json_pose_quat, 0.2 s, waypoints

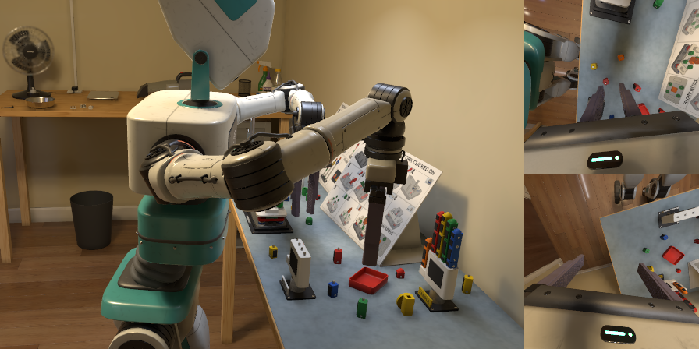R 430 -281 1117, 0 0 -100, 19 98 0, 128. L 325 146 997, 0 -1 -100, 85 52 0, 36. Base. Camera 242 -1217 1553, -2 95 -32, 100 4 5
{"right": {"position": [0.430, -0.281, 1.117], "rotation": [0.000, -0.095, -0.995, -0.001], "gripper": 0.128}, "left": {"position": [0.325, 0.146, 0.997], "rotation": [0.002, 0.488, 0.873, -0.003], "gripper": 0.036}, "base": [0.000, 0.000, 0.000]}

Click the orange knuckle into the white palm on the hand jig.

{"right": {"rotation": [0.000, -0.096, -0.995, 0.000]}, "left": {"position": [0.328, 0.202, 0.968], "rotation": [-0.001, 0.448, 0.894, 0.000]}}
